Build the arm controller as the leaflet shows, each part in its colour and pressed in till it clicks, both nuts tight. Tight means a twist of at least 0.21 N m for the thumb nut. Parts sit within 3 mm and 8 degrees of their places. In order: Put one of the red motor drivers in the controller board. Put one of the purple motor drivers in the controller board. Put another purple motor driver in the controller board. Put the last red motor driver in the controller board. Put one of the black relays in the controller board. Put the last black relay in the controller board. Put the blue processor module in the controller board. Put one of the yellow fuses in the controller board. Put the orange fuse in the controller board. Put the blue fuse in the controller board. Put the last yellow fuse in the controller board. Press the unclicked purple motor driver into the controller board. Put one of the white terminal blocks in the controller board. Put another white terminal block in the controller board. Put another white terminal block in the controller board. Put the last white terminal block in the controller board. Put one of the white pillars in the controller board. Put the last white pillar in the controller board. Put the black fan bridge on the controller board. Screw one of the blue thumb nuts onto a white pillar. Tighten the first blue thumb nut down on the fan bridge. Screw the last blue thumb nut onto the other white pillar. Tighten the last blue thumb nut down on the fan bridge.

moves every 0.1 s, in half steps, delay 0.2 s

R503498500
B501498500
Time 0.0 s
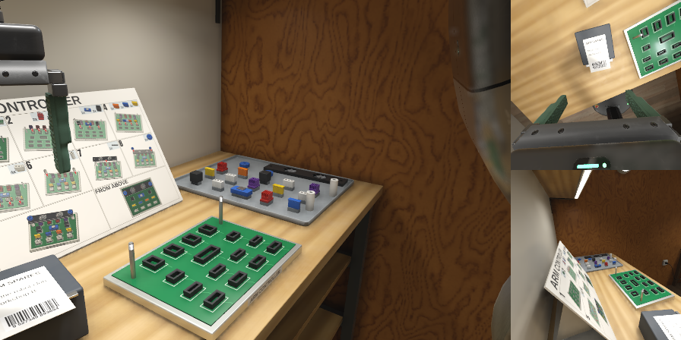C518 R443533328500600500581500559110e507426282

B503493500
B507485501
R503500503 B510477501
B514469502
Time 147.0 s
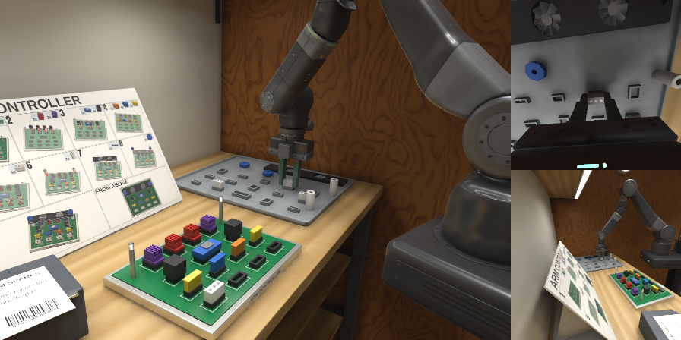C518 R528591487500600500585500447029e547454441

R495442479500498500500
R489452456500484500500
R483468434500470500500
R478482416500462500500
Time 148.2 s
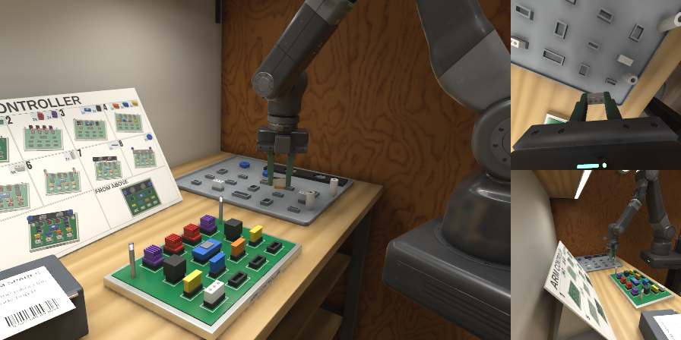C518 R517577446500600500600500502029e547438409

R476494406499460501500
R476494406499462501500
R476494406500462500500
R476494406499462499500
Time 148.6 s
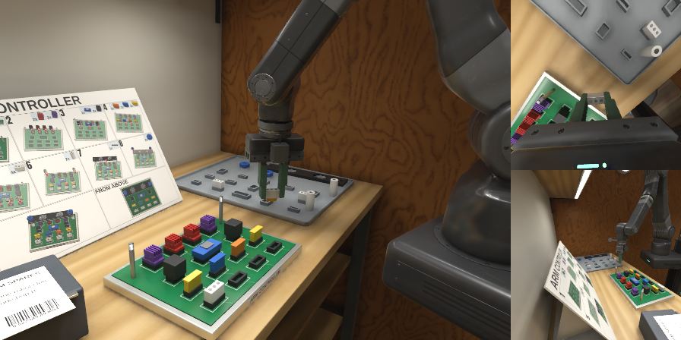C518 R512576426500600501595500530029e546436397

R476496406497462500500
R475496405499462501500
R476496406499462501500
R476494406497462500500
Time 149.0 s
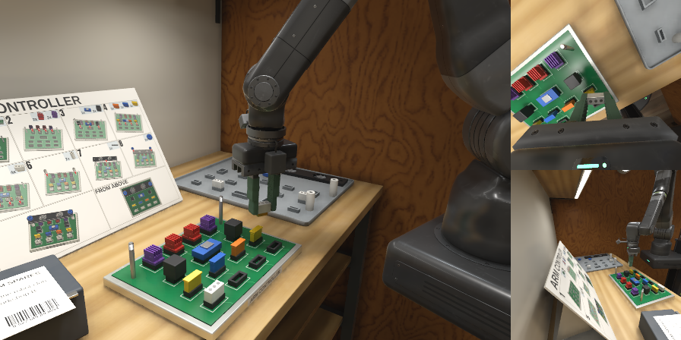C518 R506576403500600501581500559029e545435385

R475496407497462500500
R475502413500462500500
R479510423500464500500
R487528447499478501500
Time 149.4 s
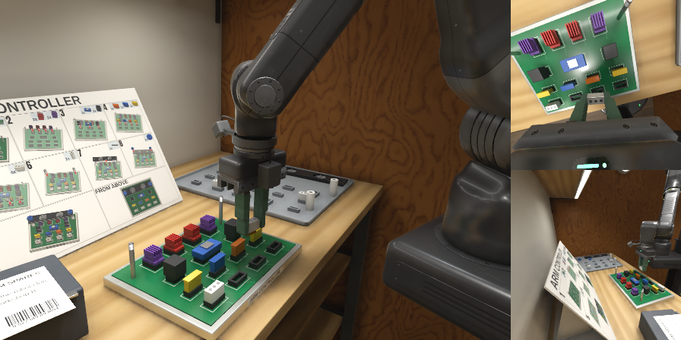C518 R500575383500600501561499579029e544436374

R495540473
R498532493
hold
R501500501500500500500
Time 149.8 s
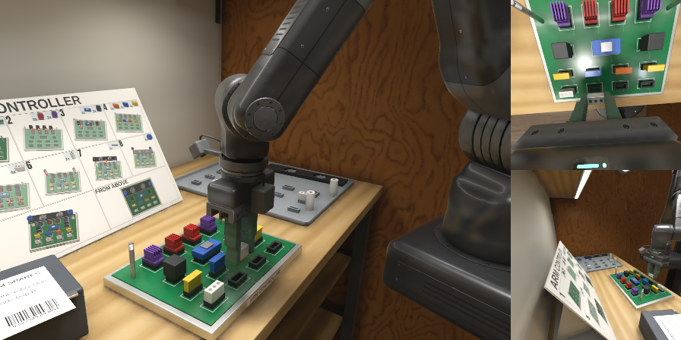C518 R498581375500600500553500585029e539440368

hold
R503500500
R501512501
R501524501
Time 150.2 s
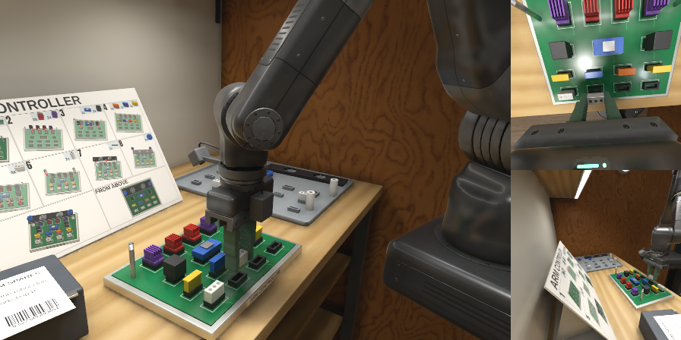C518 R498582375500600500553500585029e538440368

R500526500
R500520500
R503518500
R503520500
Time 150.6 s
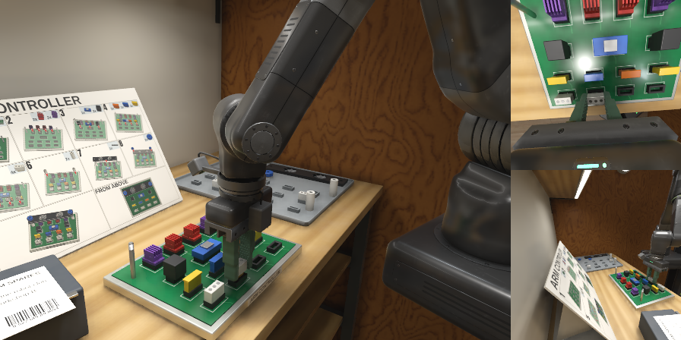C518 R498586375500600500553500585029e535443367

R503520500
R503510500
R503506500
R503502500
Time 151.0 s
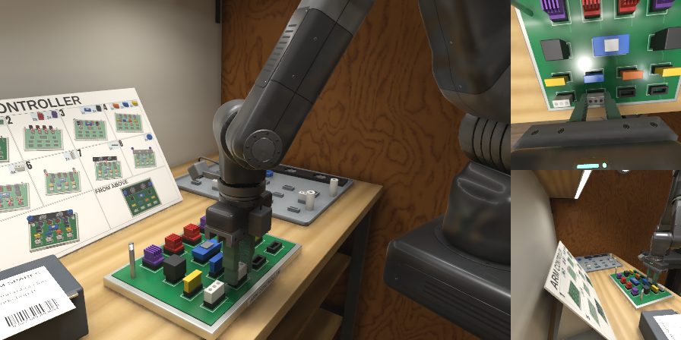C518 R498588375500600501553500585029e533444367

R503498500
R503496500
R503494500
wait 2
R503494500500500500513
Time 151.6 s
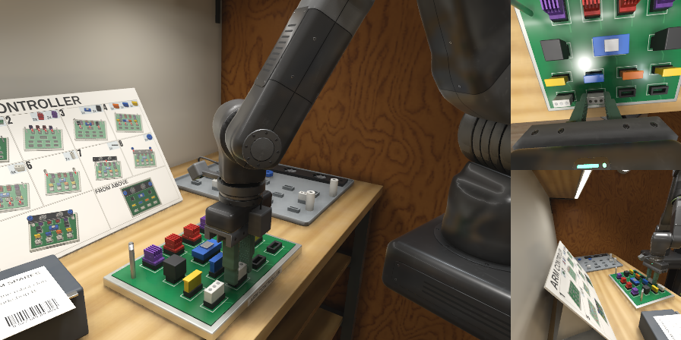C518 R498588375500600501553500585029e534444367

hold
hold
hold
hold
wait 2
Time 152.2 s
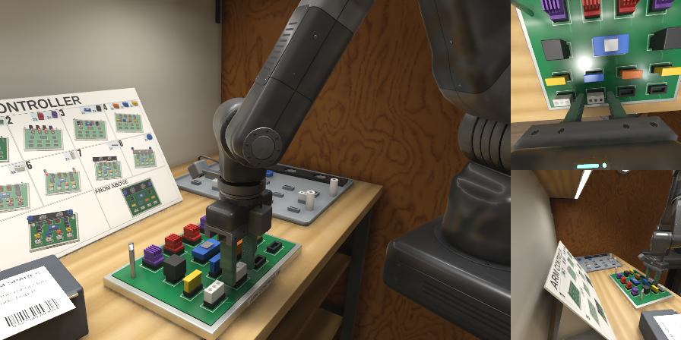C518 R498587375500600501553500585042e534443367

hold
R501500501
hold
R502500504
hold
R503500503
hold
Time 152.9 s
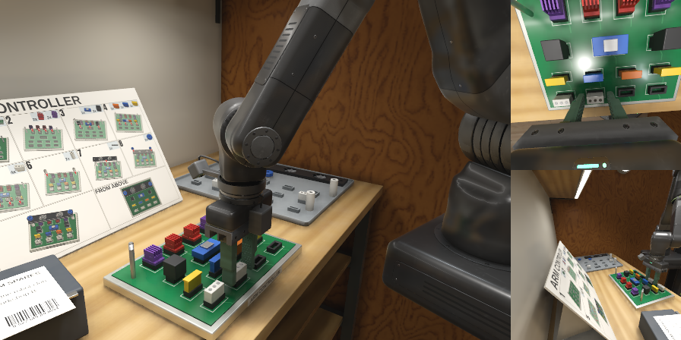C518 R498587376500600501553500585042e534444367

hold
R501478501
R504458504
R512446514499508501500
R521450528500516500504
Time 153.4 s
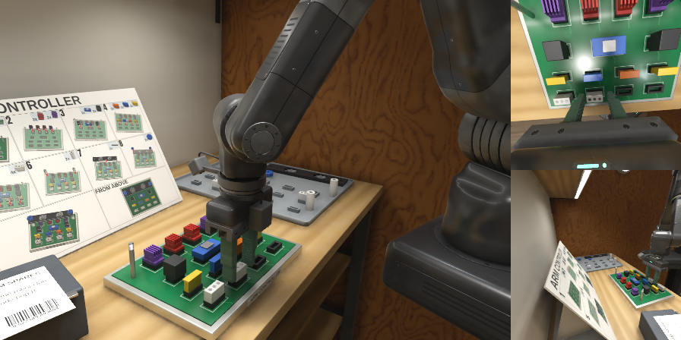C518 R498583376500600501553500585042e538441368

R528468540500526500500
R534486546500534500500
R537498551500536500500
R538502553500536500500
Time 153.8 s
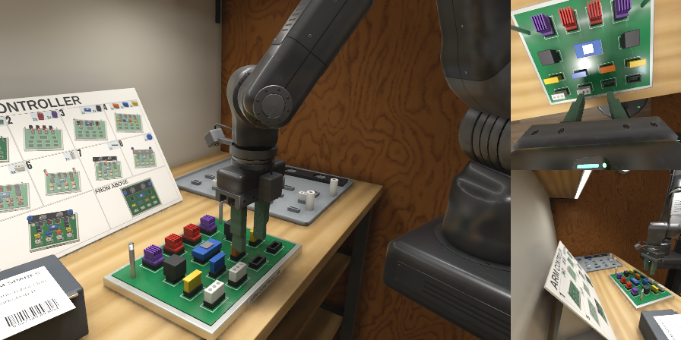C518 R504576384500600500567500574042e545435374

R538504555500538500500
R538504555500538500500
R533502556500536500500
R527502556500536500500
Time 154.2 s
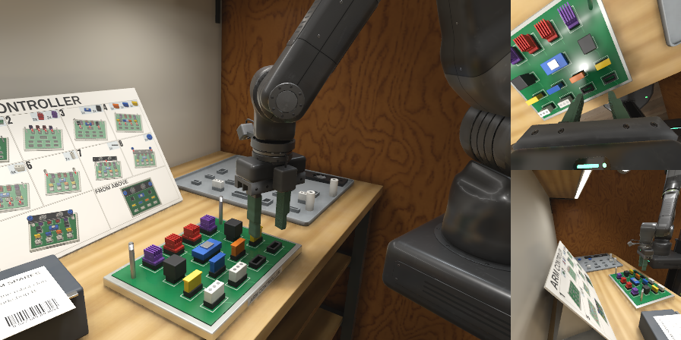C518 R511577395500600500585500553046e547434380

R521502556500536500500
R516504559501536499500
R506504572501536499500
R494504588500536500500
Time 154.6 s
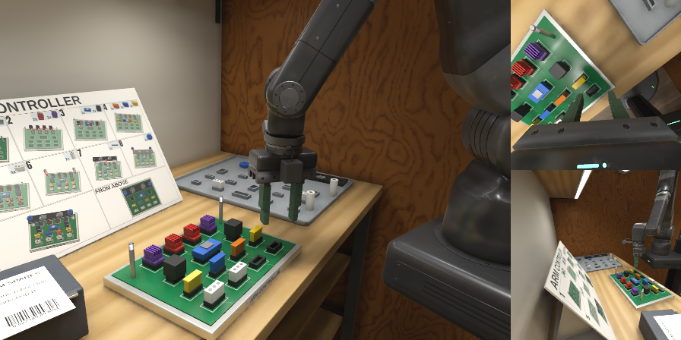C518 R516577407500600500596500528046e547434388

R479502598501534501500
R466502600501530499500
R455502597501530499500
R450504596501530501500
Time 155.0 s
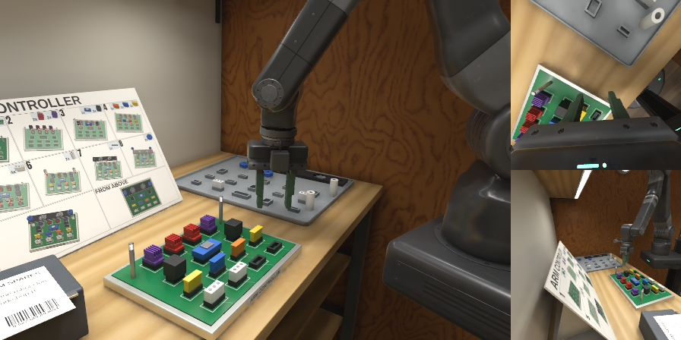C518 R512578427500600500600500503046e544437400

R449502595501528501500
R449502595501528501500
R449502595501530501500
R449502595500530500500
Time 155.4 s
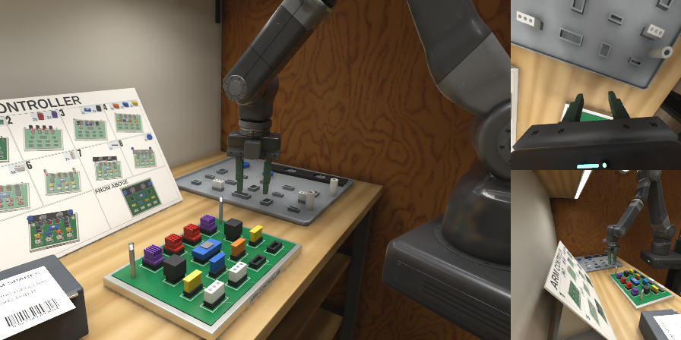C518 R500579447500600500598500482046e538444411

R449500595500528500500
R449502595501528501500
R450502593503530500500
R453504588503528500500
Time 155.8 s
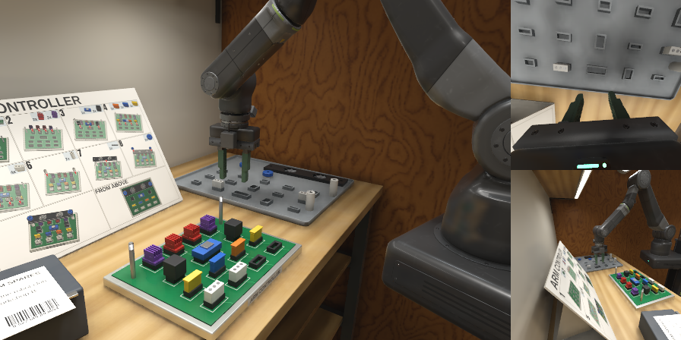C518 R489580468500600499592500461046e533453423

R466518562501520501500
R484530534501510501500
R495522511
hold
